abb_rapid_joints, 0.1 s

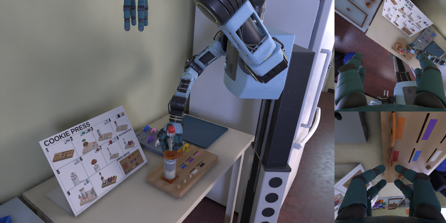R joints 39 40 -90 109 36 -50 -68, 342 -36 92, 17 37 -91, -84 54 7, 18, tips 19 -17 131, 19 17 131, -19 17 131, -19 -17 131. L joints 136 34 -100 75 -56 115 -45, 449 194 669, 0 0 -100, 0 -100 0, 112, tips 19 66 131, 19 -66 131, -19 -66 131, -19 66 131. Torso joints 886. Base. Camera 350 978 745, 1 -91 -41, -100 -2 2
T_ROB_R: MoveAbsJ [39.1,40.3,-89.6,109.0,35.8,-50.0,-67.9], vmax, fine, tool0;
T_ROB_R: g_MoveTo 18.1;
T_ROB_R: Set_thumb [19.1,-17.3,130.8];
T_ROB_R: Set_index [18.6,17.0,131.2];
T_ROB_R: Set_middle [-18.6,16.7,130.9];
T_ROB_R: Set_ring [-18.6,-16.7,131.0];
T_ROB_L: MoveAbsJ [136.2,34.4,-99.6,75.2,-56.2,115.4,-44.6], vmax, fine, tool0;
T_ROB_L: g_MoveTo 111.7;
T_ROB_L: Set_thumb [18.6,66.1,131.0];
T_ROB_L: Set_index [18.6,-66.1,131.0];
T_ROB_L: Set_middle [-18.6,-66.1,131.0];
T_ROB_L: Set_ring [-18.6,66.1,131.0];
Set_torso [886.1];
Set_base [0.0,0.0,0.0];

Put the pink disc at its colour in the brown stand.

T_ROB_R: MoveAbsJ [43.1,47.5,-87.8,116.2,42.3,-52.0,-71.0], vmax, fine, tool0;
T_ROB_R: g_MoveTo 18.4;
T_ROB_R: Set_thumb [19.1,-17.5,130.3];
T_ROB_R: Set_index [18.6,16.9,131.2];
T_ROB_R: Set_middle [-18.6,17.1,130.8];
T_ROB_R: Set_ring [-18.6,-16.9,131.0];
Set_base [0.1,0.0,0.0];
